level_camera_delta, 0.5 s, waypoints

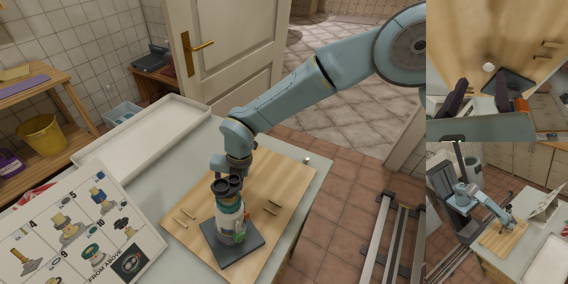R 25 528 383, -5 99 -13, 95 0 -31, 53. Camera 603, -6 68 73, 100 9 0

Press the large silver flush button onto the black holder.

R500508499500500500500
